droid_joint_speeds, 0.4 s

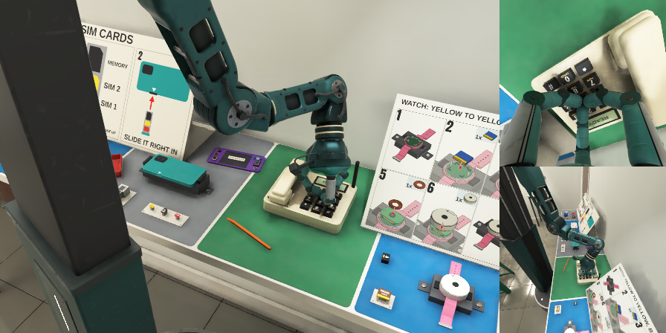R joints 7 13 72 -34 -106 -60, 400 -100 40, 0 0 -100, 64 77 0, 5, tips 0 -11 136, 9 5 136, -9 5 137. Torso joints 841. Base. Camera -268 -554 734, 55 57 -61, 72 -69 0

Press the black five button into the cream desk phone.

[0.00, 0.03, -0.12, 0.01, 0.07, 0.05, 0.97, 0.000, 0.000, 0.000, 0.000, 0.000, 0.000, 0.000, 0.000, 0.000, -0.001, 0.000, 0.000, 0.000]
